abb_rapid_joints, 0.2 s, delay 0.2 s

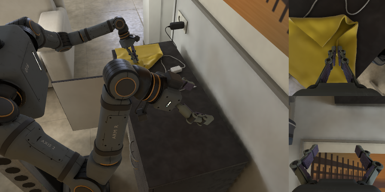R joints 47 29 118 30 -104 13, 598 -298 1265, 85 0 -53, -1 100 -1, 106. L joints 15 47 86 64 -86 131, 540 403 900, 29 -30 -91, -74 -67 -2, 5. Torso joints 724. Camera 388 -619 1671, 13 67 -73, 98 -21 -1
T_ROB_R: MoveAbsJ [47.5,29.0,118.5,29.6,-104.3,13.4], vmax, fine, tool0;
T_ROB_R: g_MoveTo 105.9;
T_ROB_L: MoveAbsJ [15.2,46.8,86.3,64.4,-85.6,130.7], vmax, fine, tool0;
T_ROB_L: g_MoveTo 5.1;
Set_torso [724.3];

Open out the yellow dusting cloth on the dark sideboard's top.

T_ROB_R: MoveAbsJ [47.5,28.9,118.4,29.5,-104.3,13.4], vmax, fine, tool0;
T_ROB_L: MoveAbsJ [9.1,48.7,112.0,53.7,-96.5,148.8], vmax, fine, tool0;
T_ROB_L: g_MoveTo 6.3;
